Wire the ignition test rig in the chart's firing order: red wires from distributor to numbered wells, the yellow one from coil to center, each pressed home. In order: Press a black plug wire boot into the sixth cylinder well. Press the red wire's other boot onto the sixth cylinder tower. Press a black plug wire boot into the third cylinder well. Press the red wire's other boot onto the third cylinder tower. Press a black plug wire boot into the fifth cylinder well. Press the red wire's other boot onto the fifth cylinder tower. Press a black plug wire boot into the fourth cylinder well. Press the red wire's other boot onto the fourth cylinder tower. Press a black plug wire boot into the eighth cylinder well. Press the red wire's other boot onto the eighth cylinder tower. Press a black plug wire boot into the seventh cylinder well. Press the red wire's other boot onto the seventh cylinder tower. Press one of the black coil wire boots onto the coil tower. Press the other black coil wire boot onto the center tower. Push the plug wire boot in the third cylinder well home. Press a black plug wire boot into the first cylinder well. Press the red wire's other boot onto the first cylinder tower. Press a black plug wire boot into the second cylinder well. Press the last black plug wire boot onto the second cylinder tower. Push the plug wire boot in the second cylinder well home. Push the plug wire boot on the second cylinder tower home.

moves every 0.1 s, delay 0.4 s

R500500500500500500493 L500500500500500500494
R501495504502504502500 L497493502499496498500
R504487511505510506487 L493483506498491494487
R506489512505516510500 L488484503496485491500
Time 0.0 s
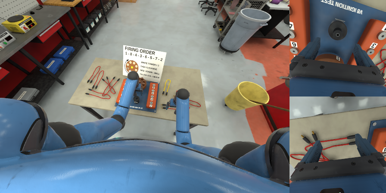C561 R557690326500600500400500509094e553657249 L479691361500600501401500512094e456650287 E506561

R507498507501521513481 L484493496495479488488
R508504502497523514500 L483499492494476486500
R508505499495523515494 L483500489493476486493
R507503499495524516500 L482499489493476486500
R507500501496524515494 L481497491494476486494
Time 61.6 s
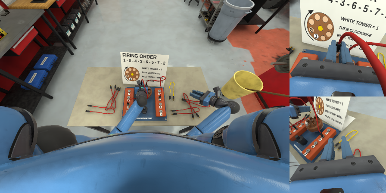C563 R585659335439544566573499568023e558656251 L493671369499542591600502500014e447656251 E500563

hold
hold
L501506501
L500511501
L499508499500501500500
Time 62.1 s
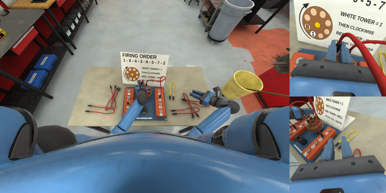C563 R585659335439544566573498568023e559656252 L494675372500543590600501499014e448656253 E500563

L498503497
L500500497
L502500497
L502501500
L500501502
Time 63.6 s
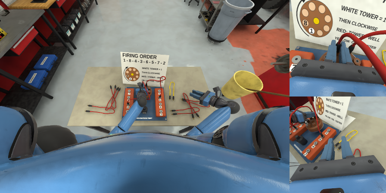C563 R585659335439544566573498568023e559656252 L494681372501542591600501498014e448656253 E500563

L500498498
L500498498499500500515
L500498498500500500509
hold
hold
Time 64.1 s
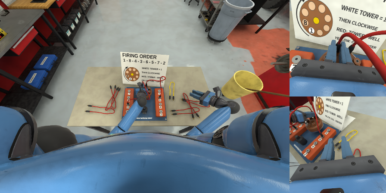C563 R585659335439544566573499568023e558656251 L494681371501543590600501498014e448656252 E500563

hold
L500500500
L500499499
L500494490
L500489481
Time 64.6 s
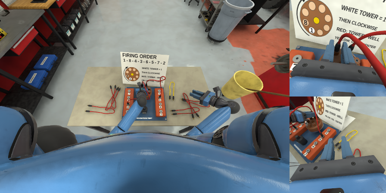C563 R585659335439544566573498568023e559656252 L494681371501543590600501498023e447656252 E500563

L500487477
L500488478
L500493487500499500500
L501497496
hold
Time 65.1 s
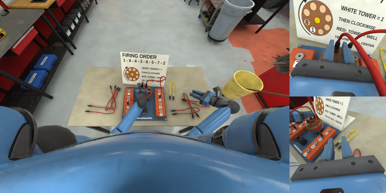C563 R585659335439544566573499568023e558656251 L493678367501543590600501498023e445656249 E500563

hold
hold
L487492499
L475486499
L471483499
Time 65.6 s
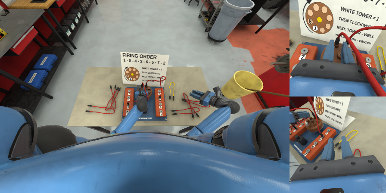C563 R585659335439544566573499568023e559656251 L494675361501544590600501498023e443656246 E500563

L471483500
L469485501
L467488502
L467489502
L468489500
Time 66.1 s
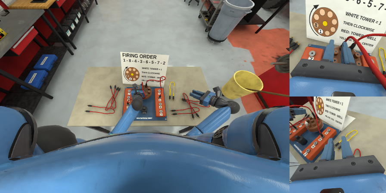C563 R585659335439544566573499568023e558656252 L485670361501544590600501499023e440656242 E500563

L467489499
L469490499
L481494499
L494497500
hold
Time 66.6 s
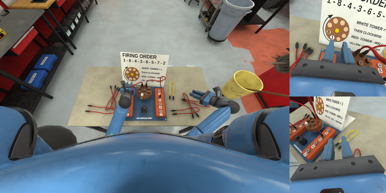C563 R585659335439544566573499568023e558656251 L467663362501544590600501498023e440656235 E500563

hold
L481499498500496500493
L461498497500491501500
L448498495501486502500
L442497494503484503500
